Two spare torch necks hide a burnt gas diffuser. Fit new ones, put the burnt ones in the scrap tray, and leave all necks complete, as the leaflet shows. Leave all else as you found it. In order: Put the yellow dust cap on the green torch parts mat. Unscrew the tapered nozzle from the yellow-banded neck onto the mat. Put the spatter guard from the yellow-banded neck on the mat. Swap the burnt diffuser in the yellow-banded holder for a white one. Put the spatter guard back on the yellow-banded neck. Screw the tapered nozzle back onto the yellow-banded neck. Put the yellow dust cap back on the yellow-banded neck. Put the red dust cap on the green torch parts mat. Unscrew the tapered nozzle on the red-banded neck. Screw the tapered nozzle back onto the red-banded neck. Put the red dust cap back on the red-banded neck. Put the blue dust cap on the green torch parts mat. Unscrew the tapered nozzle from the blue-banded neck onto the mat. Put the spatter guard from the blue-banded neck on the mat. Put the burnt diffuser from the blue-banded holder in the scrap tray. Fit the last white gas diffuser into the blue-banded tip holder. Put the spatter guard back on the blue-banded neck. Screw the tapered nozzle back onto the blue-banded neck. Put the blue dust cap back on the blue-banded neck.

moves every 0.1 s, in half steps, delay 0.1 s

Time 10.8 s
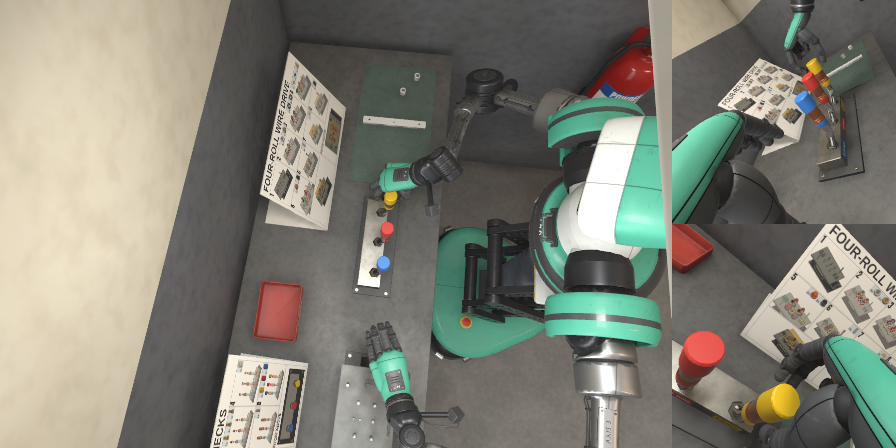C573 R528773354500600500401500514043t515518624i524576626m506576625r490541566l478539560e589757421 L524767257491591540521541411096t515512623i521394624m504394625r487393622l472396602e608718193

Rt500504500i500495500m500495500
Rt500504500i500495500m500495500
Rt499504500i500495500m500495500
Rt499504500i500495500m500495500
Rt500504500i500495500m500495500
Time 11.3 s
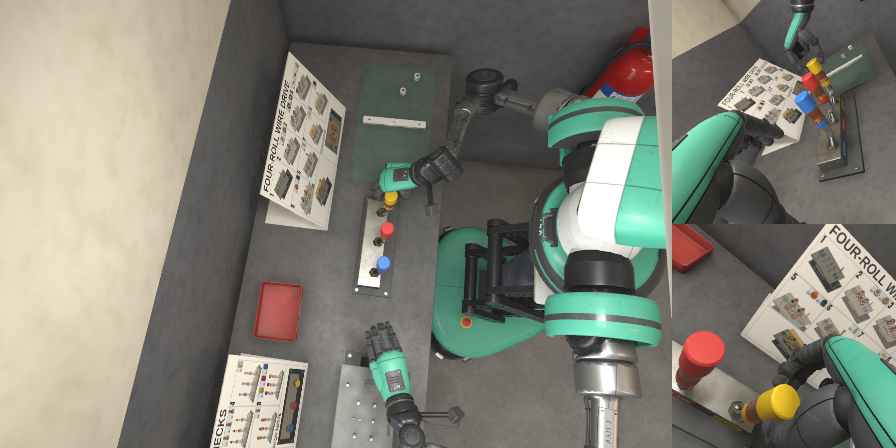C573 R528773354499600500401500514030t515523625i524568626m506568626r490541566l478539560e589757421 L524767257491591540521541411096t515512623i521394624m504394625r487393622l472396602e608718193

Rt500501500i500499500m500499500
Rt501511497i499495498m500495497r500500499l501500499
Rt502522494i499490497m500490496r500500497l501500497
Rt503529490i498486495m500487494
Rt502527491r500500497l501500497
Rt502524492i498487496m499487495r500500497l501500498
